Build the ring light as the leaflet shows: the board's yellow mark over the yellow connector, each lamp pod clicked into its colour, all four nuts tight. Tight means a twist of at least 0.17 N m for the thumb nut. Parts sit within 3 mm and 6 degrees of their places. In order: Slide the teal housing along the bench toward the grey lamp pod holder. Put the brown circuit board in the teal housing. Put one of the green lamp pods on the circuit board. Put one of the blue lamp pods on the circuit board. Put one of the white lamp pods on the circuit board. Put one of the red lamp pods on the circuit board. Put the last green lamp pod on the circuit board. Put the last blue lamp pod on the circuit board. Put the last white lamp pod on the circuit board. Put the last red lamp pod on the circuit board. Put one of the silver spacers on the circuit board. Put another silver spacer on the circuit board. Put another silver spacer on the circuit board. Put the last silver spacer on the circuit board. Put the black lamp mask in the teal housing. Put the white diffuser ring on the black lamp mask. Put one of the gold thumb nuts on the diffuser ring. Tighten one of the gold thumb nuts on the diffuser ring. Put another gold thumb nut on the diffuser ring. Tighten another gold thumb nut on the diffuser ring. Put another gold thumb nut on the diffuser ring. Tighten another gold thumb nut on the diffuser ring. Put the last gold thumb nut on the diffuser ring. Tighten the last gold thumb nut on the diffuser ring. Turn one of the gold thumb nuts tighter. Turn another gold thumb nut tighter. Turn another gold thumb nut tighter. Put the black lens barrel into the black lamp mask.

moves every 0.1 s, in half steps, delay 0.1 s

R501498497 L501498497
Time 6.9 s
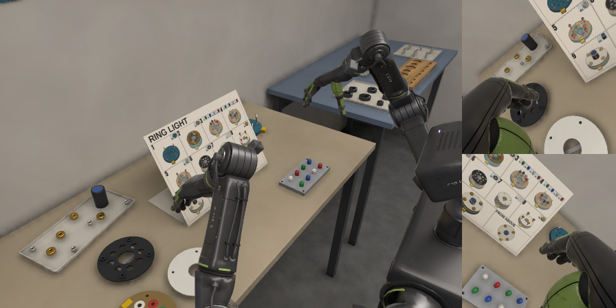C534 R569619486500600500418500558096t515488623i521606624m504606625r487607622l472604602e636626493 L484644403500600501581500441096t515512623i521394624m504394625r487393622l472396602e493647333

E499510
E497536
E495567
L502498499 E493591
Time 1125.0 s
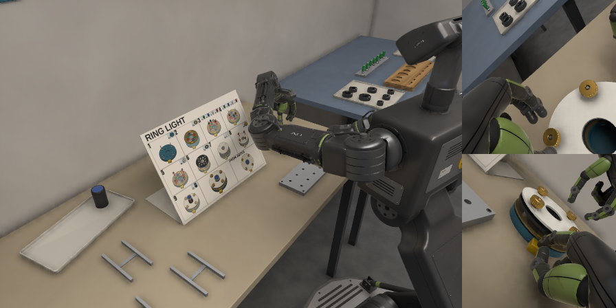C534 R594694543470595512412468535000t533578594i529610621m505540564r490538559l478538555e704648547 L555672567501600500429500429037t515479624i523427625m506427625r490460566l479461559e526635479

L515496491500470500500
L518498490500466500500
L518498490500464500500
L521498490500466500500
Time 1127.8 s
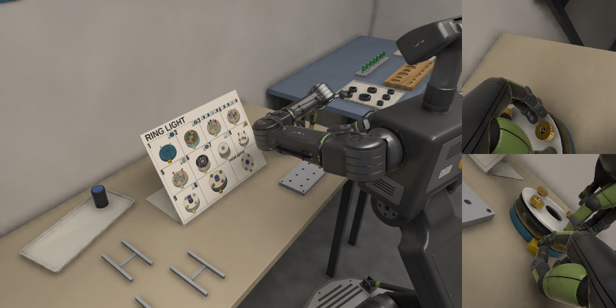C534 R594694543470595512412468535000t533578594i529610621m505540564r490538559l478538555e704648547 L574678559501600501537500407037t515479624i523427625m506427625r490460566l479461559e528637481

hold
hold
Ri498489503 L501496498
L503496499
hold
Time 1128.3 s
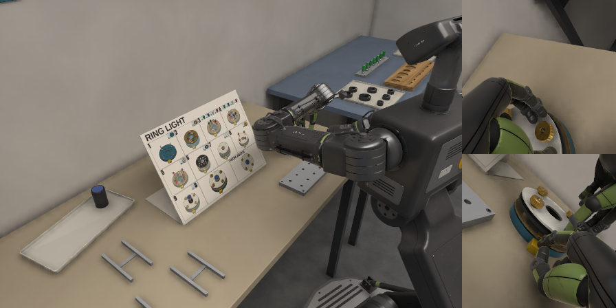C534 R593694543470595512412468535000t533578594i529610621m505540564r490538559l478538555e704648547 L575678559501600501537500407037t515479624i523427625m506427625r490460566l479461559e528637481

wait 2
Lt500496500i500504500m500504500
hold
Li500504500m500504500
Lt500497500i500504500m500504500
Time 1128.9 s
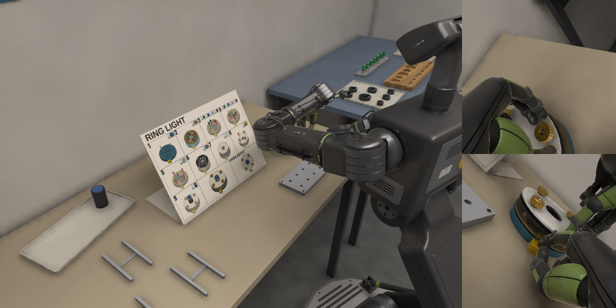C534 R593694543470595512412468535000t533578594i529610621m505540564r490538559l478538555e704648547 L575678559501600501537500407031t515476624i523430625m506430625r490460566l479461559e529637481

Lt500497500i500504500m500504500
Li500504500m500504500
Lt500497500i500504500m500504500
Ri499489504 Lt500497500i500504500m500502500
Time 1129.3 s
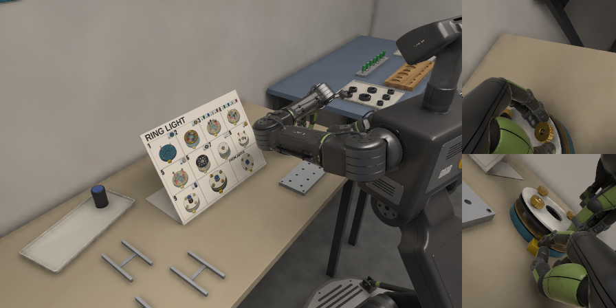C534 R593694543470595512412468535000t533578594i529610621m505540564r490538559l478538555e704648547 L575678559501600501537500407024t515473624i523435625m506435625r490460566l479461559e529637481

Lt499497500i500502500m500499500
Lt499497500i500499500
Lt500501500i500501500m500501500
Lt502486496i499509497m500509497r500500499l500499499
Lt503472489i498517495m499516494r500500497l500500498
Lt504467485i497518493m499517492l501500497
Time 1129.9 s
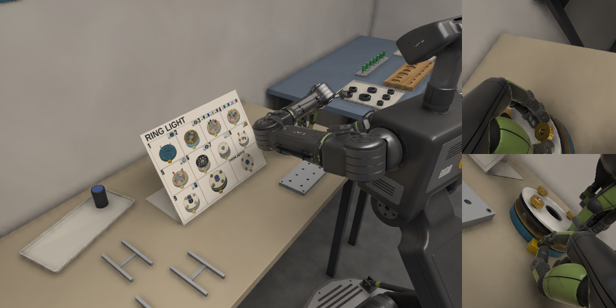C534 R594694543470595512412468535000t533578594i529610621m505540564r490538559l478538555e704648547 L575678559501600501537501407019t515469624i524437625m506436625r490460566l479461559e528637481

Lt502474489i498514495m500512494r500500497l501500497
Ri498489503 Lt502475490r500500497
Lr500500497l500500498
Lr500500497l500500498
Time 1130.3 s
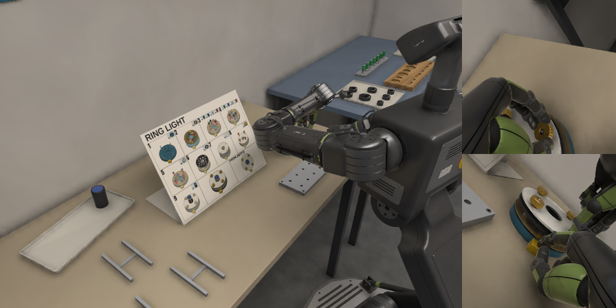C534 R594694543470595512412468535000t533578594i529610621m505540564r490538559l478538555e704648547 L575678559501600501537500407015t516468623i525438625m506437625r490460562l479461556e528637481

hold
Lr500499497l500499498
hold
L500498500500504500500
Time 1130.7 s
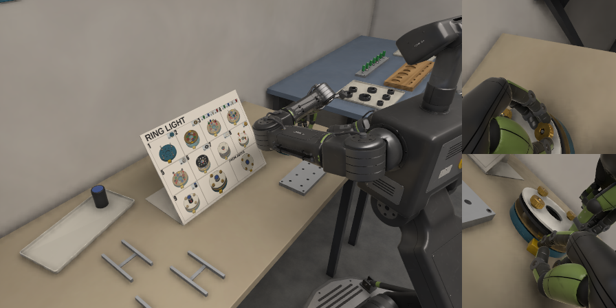C534 R593694543470595512412468535000t533578594i529610621m505540564r490538559l478538555e704648547 L575678559501600501537500407016t516468624i525438625m507437625r490460558l479460553e529637481

L500498500500510500500r500499499l500499499
L498498499500514500500
L498498499500516500500t503472488m499513494r499499499l500499499
L499498497500518500500i497514494r499499499l500499499
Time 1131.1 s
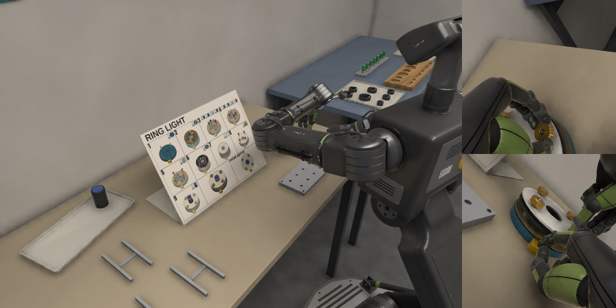C534 R593694542470595512412468535000t533578594i528610621m505540564r490538559l478538555e704648547 L575678559500600500530500404015t515468624i525439625m506437625r490459557l478459552e528637480

L499498497500518500500
L498498499500516500500i496514495r500498499
L498498499501516498500
L498498499501518498500
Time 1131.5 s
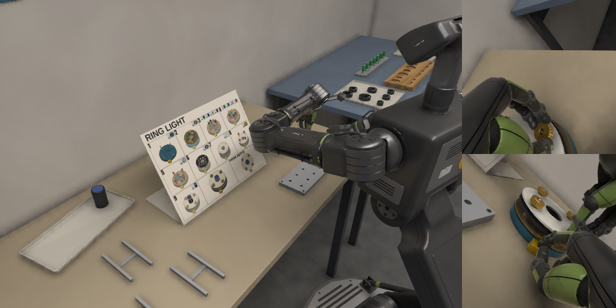C534 R593694542470595512412468535000t533578594i529610621m505540564r490538559l478538555e704648547 L575678559500600500517500401015t516468624i524438625m506437624r490457556l478458551e526637479

Ri499489504 L498498499500518500500t504468485i497518493m500516493
L500498500500516500500t504467485
L500498500500516500500
L500498500500518500500t504465483i498519492m499516492
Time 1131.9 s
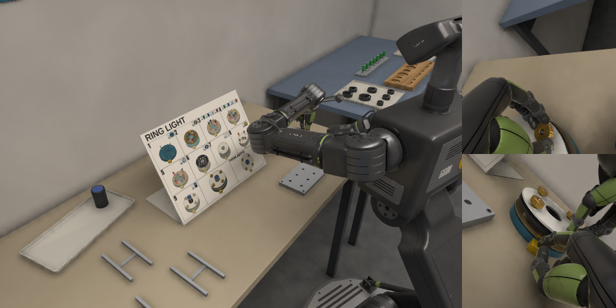C534 R594694542470595512412468535000t533578594i529610622m505540564r490538559l478538555e704648547 L575678559501600500504500400016t516468624i523438625m506437625r490457556l478458551e524637477

Ri499490503 L500500500501518498500t504463481m499517492e492494495
L501500498501516498500i497519492
L500498500500516500500i495517493
Ri499489503 L500498500500516500500
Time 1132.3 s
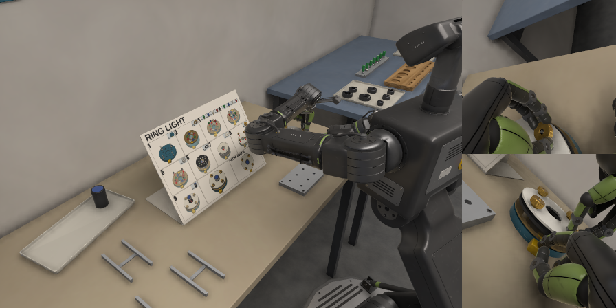C534 R594694542470595512412468535000t533578594i529610621m505540564r490538559l478538555e704648547 L575678559501600500491500400014t515467623i525440624m506437625r490457556l478458551e522636476

L500498500500518500500
L500498500500518500500
L500498500500516500500
L497500501500516500500
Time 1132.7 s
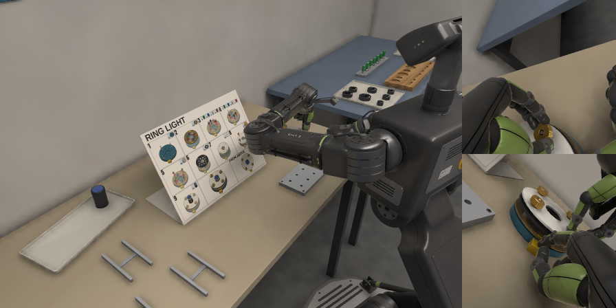C534 R593694542470595512412468535000t533578594i529610621m505540564r490538559l478538555e704648547 L575678559501600500476500403015t516468624i523439625m506437625r490457556l478458551e522636475

L497500501501516498500
L498498499501516498500
L498498499500518500500
L500500500500518500500
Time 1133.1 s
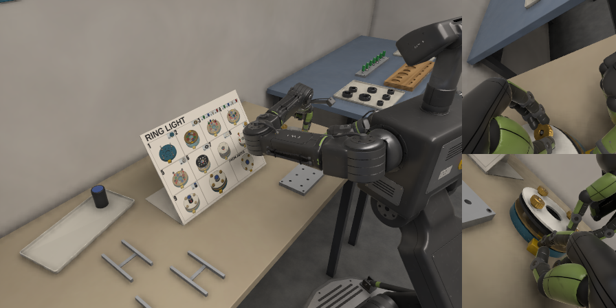C534 R593694543470595512412468535000t533578594i529610621m505540564r490538559l478538555e704648547 L575678558501600500466501406015t518468624i522439625m506437625r490457556l478458551e521637474

L500498500500516500500t500467485i499516494m499515493
L500498500500516500500t500464482i498518493m499517492
L500498500500518500500
L500498500500518500500i497517493
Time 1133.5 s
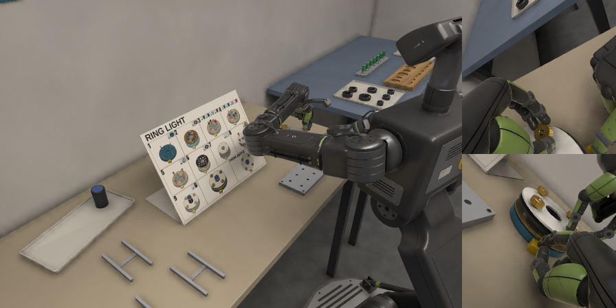C534 R593694542470595512412468535000t533578594i529610621m505540564r490538559l478538555e704648547 L575678558501600500454501411014t518468624i523440625m505438625r490457556l478458551e521637474

L499498502502516501500t499464482
L499498502502516501500
L501498503500516500500e504494505
L501498503500518500500
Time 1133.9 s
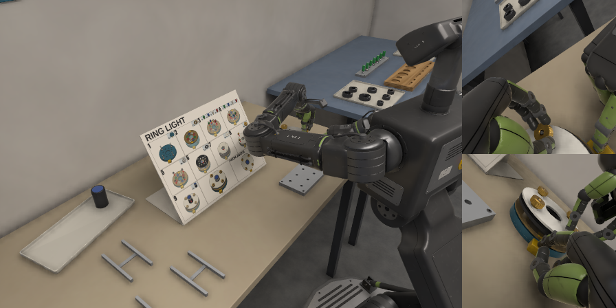C534 R593694542470595512412468535000t533578594i529610621m505540564r490538559l478538555e704648547 L575678558501600500443501418014t518468624i524440625m505438625r490457556l478458551e521637475

L499498502500518500500
L499498502500516500500
Ri500489503 L499498502500516500500
L501498503500518500500
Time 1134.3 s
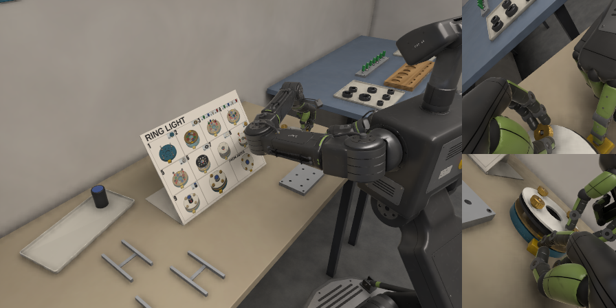C534 R593694542470595512412468535000t533578594i529610621m505540564r490538559l478538555e704648547 L575678558501600500433500426014t518468624i524440625m505438625r490457556l478458551e522637475

L501498503500518500500t498464481i497516493
L502498501501516498500
Ri499490504 L502498501501516498500
L501498503500518500500
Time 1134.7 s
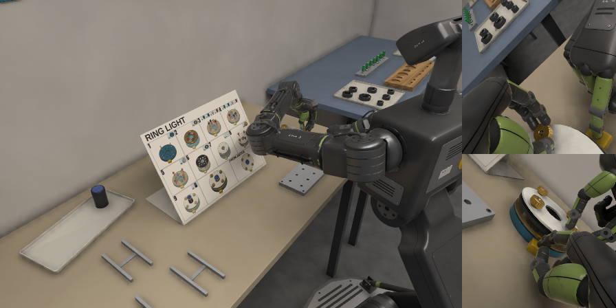C534 R593694543470595512412468535000t533578594i529610621m505540564r490538559l478538555e704648547 L575678558501600500424501435014t516468623i524441624m505438625r490457556l478458551e524637477

L501498503500518500500
L501498503500516500500
R501514498i499490503 L501498503502516501500
L501498503502518501500
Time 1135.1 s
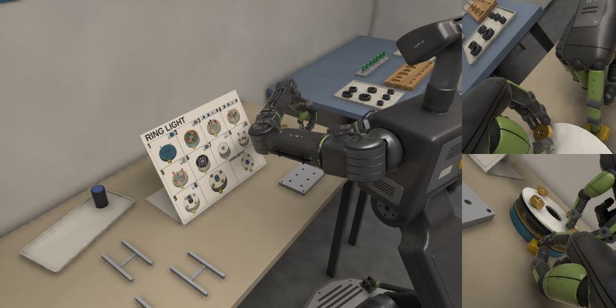C534 R594694542470595512412468535000t533578594i529610622m505540564r490538559l478538555e704648547 L575678558501600500416501446014t516468623i524441624m505438625r490457556l478458551e526638478

L502498504500518500500
R503512499 L502498504500516500500
L502498504500516500500t499463481i497514494
L502498504500518500500
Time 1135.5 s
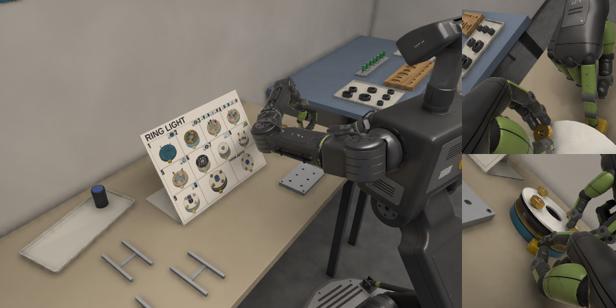C534 R594694542470595512412468535000t533578594i529610622m505540564r490538559l478538555e704648547 L574678558501600500410501457014t516468623i524441624m505438625r490457556l478458551e528638480

L502498504500518500500
L502498504500518500500
L502498504500518500500
L502498504500516500500
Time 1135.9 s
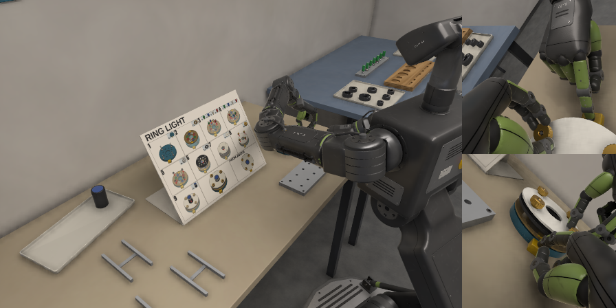C534 R594694542470595512412468535000t533578594i529610621m505540564r490538559l478538555e704648547 L574678558501600499405500470014t516468623i524441624m505438625r490457556l478458551e531637483

L502498504500516500500
L503498502500518500500
L503498502502518501500
L505498503502514501500
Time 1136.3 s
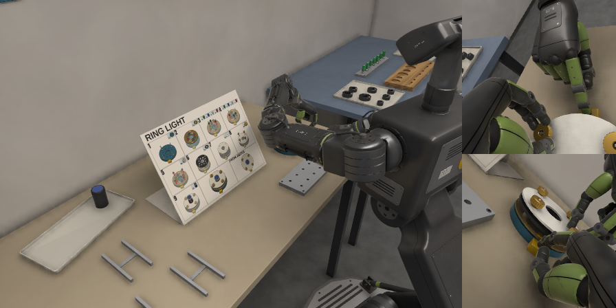C534 R594694543470595512412468535000t533578594i529610621m505540564r490538559l478538555e704648547 L574678557501600499402501482014t516468623i524441624m505438625r490457556l478458551e534637485

hold
Ri500490502 Lt498464481
hold
hold
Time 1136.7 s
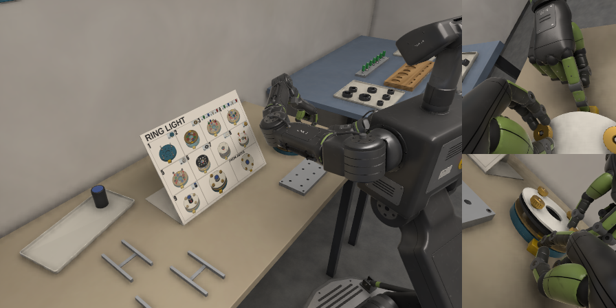C534 R593694543470595512412468535000t533578594i529610621m505540564r490538559l478538555e704648547 L574678558500600500401500486014t516468623i524441624m505438625r490457556l478458551e535636486

R502512497i499489503 L500498500
Ri499488503
hold
Ri499488504
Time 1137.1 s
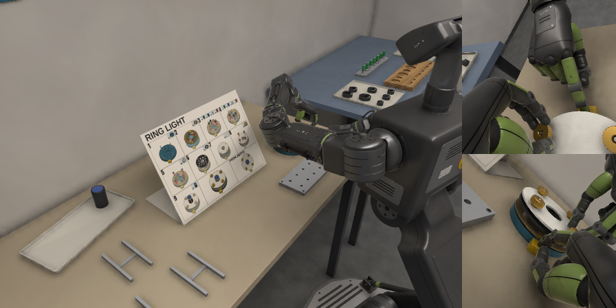C534 R593694543470595512412468535000t533578594i529610620m505540564r490538559l478538555e704648547 L574678557500600500401500486014t515468623i524441624m505437625r490457556l478458551e535636486

R504512498 Lt498477491i498509497m500511495
Lt499496499i500502499m500502499
Lt500502500i500498500m500499500
Ri499488504 Lt500503500i500497500m500496500
Lt499507500i500492500m500492500r500501501l500501501
Lt499509500i500489500m500491500r500501502
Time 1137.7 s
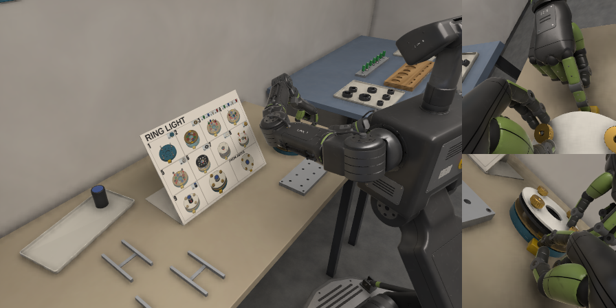C534 R593694543470595512412468535000t533578594i529610621m505540564r490538559l478538555e704648547 L574678558500600500401500486021t516472624i524437625m505434625r490457556l478458551e535636486

Lt499508500m501495500r500502506l501502505
Lt500503501i500496501r500501504l501501503
Ri498488504 Lr500501507l501501506
Lr500501505
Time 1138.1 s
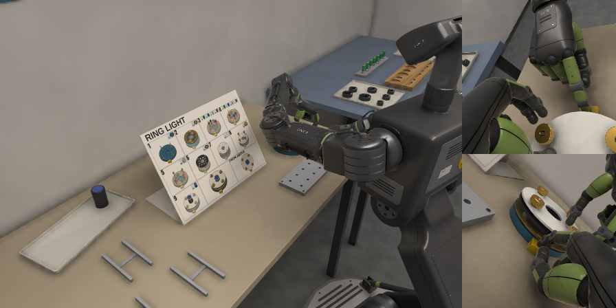C534 R594694543470595512412468535000t533578594i529610621m505540564r490538559l478538555e704648547 L574678558500600500401500486038t515480624i524427625m506428625r490459561l479460555e535636486

Lr500501503l500501504
Lr500500502
Lr500500501
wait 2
L501498498500496500500
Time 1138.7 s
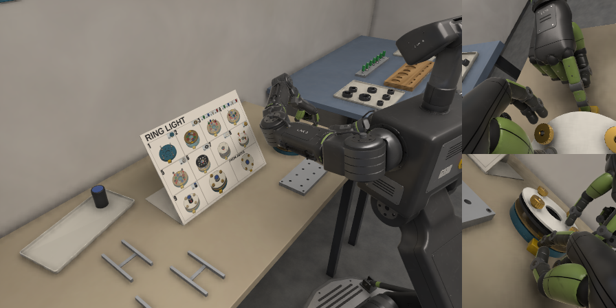C534 R594694543470595512412468535000t533578594i529610621m505540564r490538559l478538555e704648547 L574678558500600500401500486037t515479625i524428626m506428625r490460566l479461560e535636486

L503498499500492500500
L501500498500486500500
L498500499500480500500
L498498499501472498500
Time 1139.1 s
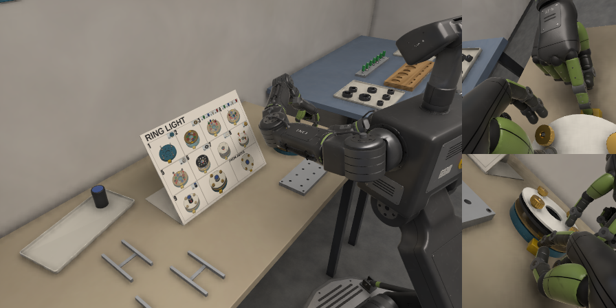C534 R594694543470595512412468535000t533578594i529610621m505540564r490538559l478538555e704648547 L575678558500600499402500480037t515479625i524428626m506428625r490460566l479461560e534637485

L501498498501466498500
L501498498500464500500
L499498497500464500500
L499498497500464500500
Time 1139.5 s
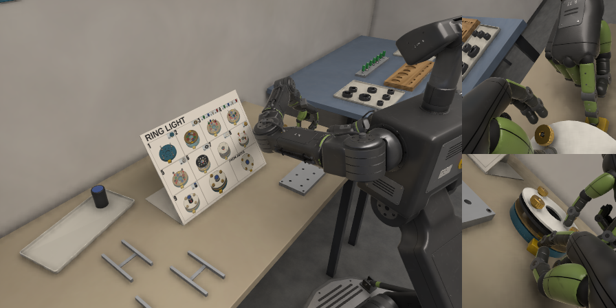C534 R593694543470595512412468535000t533578594i529610621m505540564r490538559l478538555e704648547 L575678558501600500410500457037t515479625i524428626m506428625r490460566l479461560e529639481

L499498497500464500500e479494481
L498498499501464498500
L498496499501464498500
L501498498500464500500
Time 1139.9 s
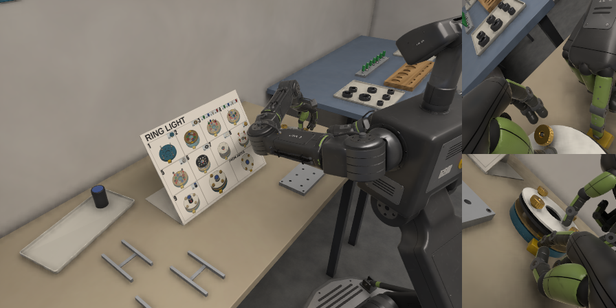C534 R594694543470595512412468535000t533578594i529610621m505540564r490538559l478538555e704648547 L575678559501600500425501434037t515479625i524428626m506428625r490460566l479461560e524638477

L500498500500464500500
L499500497500464500500
L499498497500464500500
L498498499500464500500
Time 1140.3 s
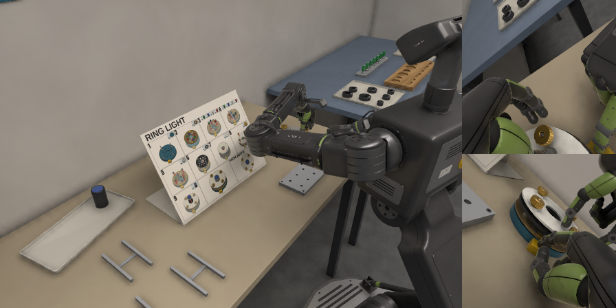C534 R594694543470595512412468535000t533578594i529610621m505540564r490538559l478538555e704648547 L575678559501600500446501416037t515479625i524428626m506428625r490460566l479461560e522638475

L497500498500464500500
L499498497500464500500e499492502
L499496497500464500500
L499496497500464500500
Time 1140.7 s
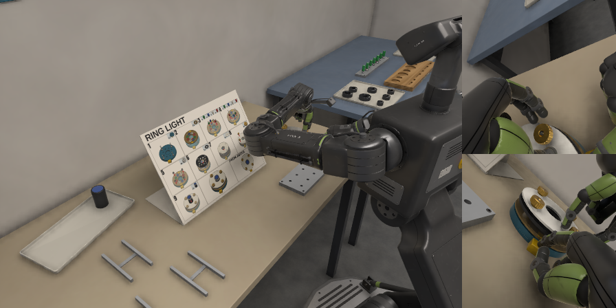C534 R593694543470595512412468535000t533578594i529610621m505540564r490538559l478538555e704648547 L575678559501600500471501404037t515479625i524428626m506428625r490460566l479461560e521637475

L501498498500462500500
L501500498500462500500
L501500498500464500500
L501498498500464500500
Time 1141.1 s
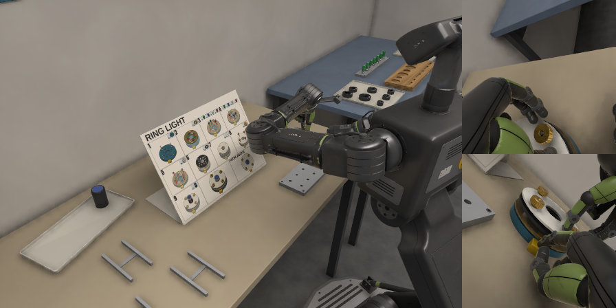C534 R594694543470595512412468535000t533578594i529610621m505540564r490538559l478538555e704648547 L575678559501600501499501400037t515479625i524428626m506428625r490460566l479461560e523637477

L501498498500464500500
L499498497500466500500
L498498499500466500500e518494516
L498498499500470500500
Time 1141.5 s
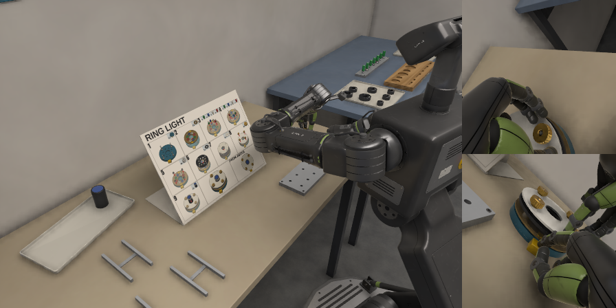C534 R594694543470595512412468535000t533578594i529610621m505540564r490538559l478538555e704648547 L575678559501600501526501403037t515479625i524428626m506428625r490460566l479461560e527638480

L498498499499476502500
L499500497497482501500
L498498496500490500500
L498498496500496500500
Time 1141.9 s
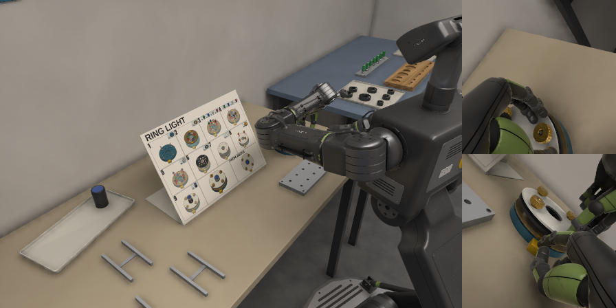C534 R594694543470595512412467535000t533578594i529610621m505540564r490538559l478538555e704648547 L575678560501600500544500410037t515479625i524428626m506428625r490460566l479461560e530637483

hold
hold
Lt500494500i500506500m500504501
hold
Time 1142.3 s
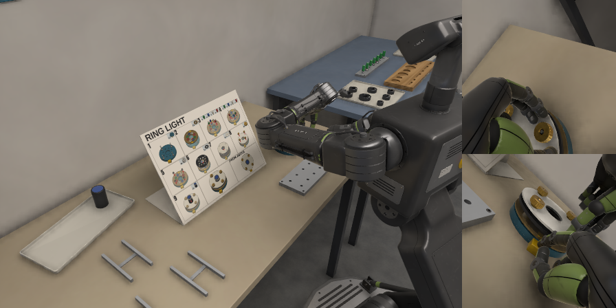C534 R593694543470595512412467535000t533578594i529610621m505540564r490538559l478538555e704648547 L575678559501600500546500411036t515479625i524428626m506428625r490460566l479461560e531637483

Lt500494500i500506500m500505500
Lt500495500i500506500m500506500
Lt500495500i500506500m500506500
Lt500495500i500506500m500506500
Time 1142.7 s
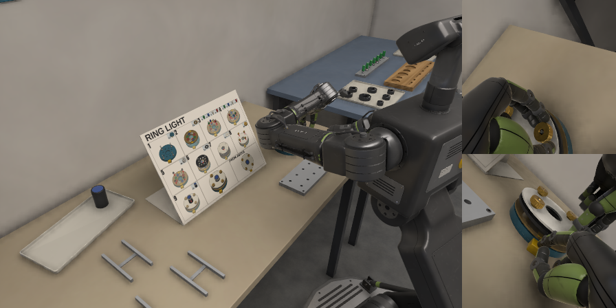C534 R593694543470595512412467535000t533578594i529610621m505540564r490538559l478538555e704648547 L575678559501600500546500411021t515471625i524436626m506434626r490460566l479461560e531637483

Lt500498500i500501500m500501500
Lt501485495i498508497m499508496r500500499l500500499
Lt503470487i497516493m499515492r500500497l501500497
Lt505460479i496522490m499521489
Lt505462480i496521491m499520490r500500497l501499497
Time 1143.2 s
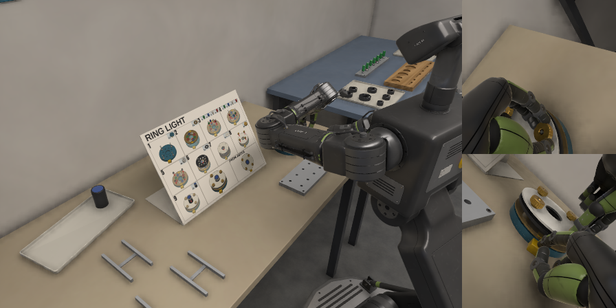C534 R593694543470595512412467535000t533578594i529610621m505540564r490538559l478538555e704648547 L575678560501600500546500411016t515468624i524439625m506437625r490460565l479461558e531637483

Lr500500497l501500497
Ll500500498
Li498522491r500500497l500500498
hold
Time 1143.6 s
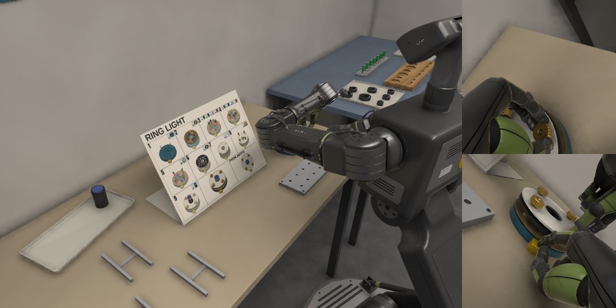C534 R594694543470595512412467535000t533578594i529610621m505540564r490538559l478538555e704648547 L575678560501600500546500411015t515467624i521438625m504438625r490460561l480461555e531637483

Lr500499497l500499498
hold
L498498499500500500500
L498498499500508500500t504463481i498523490r500499498l500499499
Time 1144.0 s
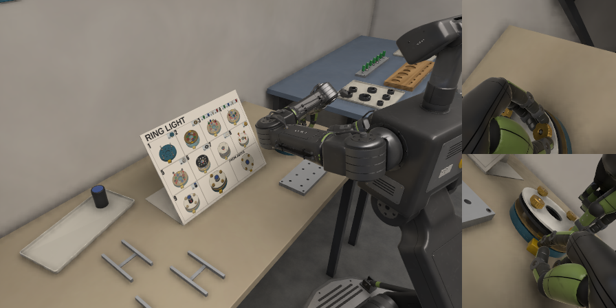C534 R594694543470595512412467535000t533578594i529610621m505540564r490538559l478538555e704648547 L575678560501600500546500411015t516467624i522438626m504438625r490459558l479460552e531637483

L498496499500514500500
Ri498487504 L497496498500518500500
L498496496500518500500t503462481m502518491r499499499l500499499
L498496496500518500500
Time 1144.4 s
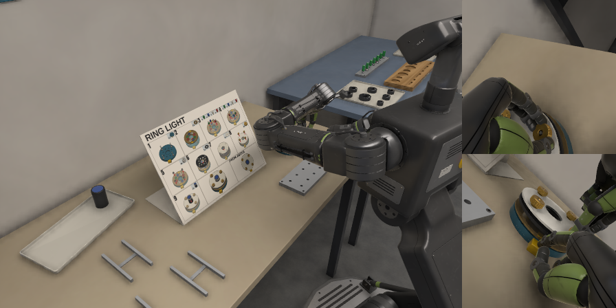C534 R593694543470595512412467535000t533578594i529610621m505540564r490538559l478538555e704648547 L575678560501600500536500407015t517468624i519438625m503439625r490458556l479459552e529637481

L498496496500518500500t500462481i501524490r499499499
L499496497501518498500
Ri499488503 L499498497501518498500
L498498496500518500500
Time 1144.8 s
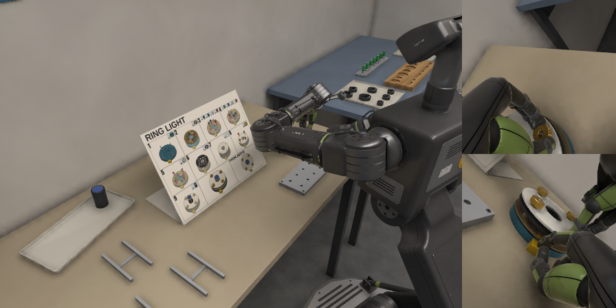C534 R593694543470595512412467535000t533578594i529610622m505540564r490538559l478538555e704648547 L575678560501600500523500403015t518468624i517438625m506438625r490457556l478458551e527637480

L498498496500520500500t498462481i503524490
L498498496500520500500
L496496495500518500500t497462480
L496496495500518500500e490492493
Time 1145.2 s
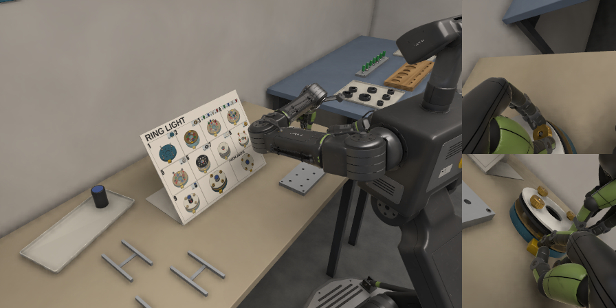C534 R593694543470595512412468535000t533578594i529610621m505540564r490538559l478538555e704648547 L575678559501600500509500400015t518468624i517438625m506438625r490457556l478458551e525637478

Ri498488504 L498496496500518500500t496462480i503525489
L496496495500518500500
L496496495500518500500
L497496498500520500500t497462481i500522491m498520491
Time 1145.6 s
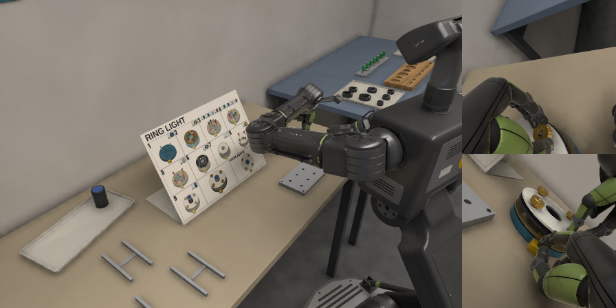C534 R593694543470595512412468535000t533578594i529610621m505540564r490538559l478538555e704648547 L575678559501600500495500400016t515468624i521439625m508437625r490457556l478458551e523636476

L495496497500520500500
L494496498502518501500i499516494m497521490
L493498500503518499500t500463481i497512495m497523488
L493496500500518500500t501463481i497509496
